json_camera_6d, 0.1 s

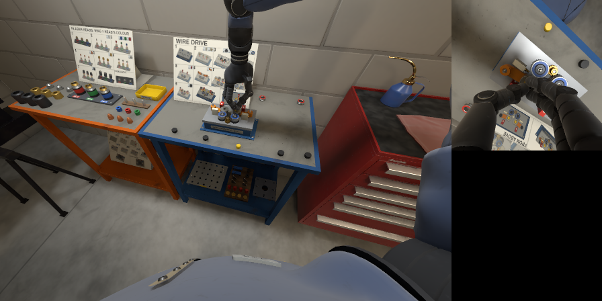R 52 -199 705, 3 63 78, -94 28 -19, 0, tips 0 -7 173, 15 7 176, -15 9 177. Base. Camera 535, 0 -63 -77
{"arm": {"position": [0.052, -0.199, 0.705], "rotation": [0.336, 0.728, -0.598, -0.941, 0.277, -0.192], "gripper": 0.000, "thumb": [0.000, -0.007, 0.173], "index": [0.015, 0.007, 0.176], "middle": [-0.015, 0.009, 0.177]}, "base": [0.000, 0.000, 0.000]}

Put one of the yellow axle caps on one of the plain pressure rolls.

{"arm": {"position": [0.052, -0.199, 0.705], "rotation": [0.336, 0.727, -0.598, -0.942, 0.277, -0.191], "gripper": 0.000, "thumb": [0.000, -0.009, 0.174], "index": [0.015, 0.008, 0.176], "middle": [-0.015, 0.008, 0.176]}, "base": [0.000, 0.000, 0.000]}
